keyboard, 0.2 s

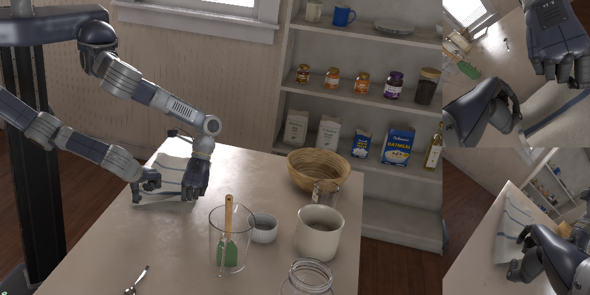R -169 870 1248, 12 99 7, 43 -11 90, 21, tips 16 22 106, 19 72 108, 6 43 73, -10 41 64, -22 39 56. L -43 870 1243, -11 99 8, 14 -7 99, 0, tips 18 -39 105, 19 -49 108, 7 -45 62, -10 -44 56, -22 -42 51. Camera 904, 4 48 88, 100 -7 0

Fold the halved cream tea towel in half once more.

R> a3 r2 s7 i3 q1 l1 z2 index -2 -1 0 L> a2 r3 s1
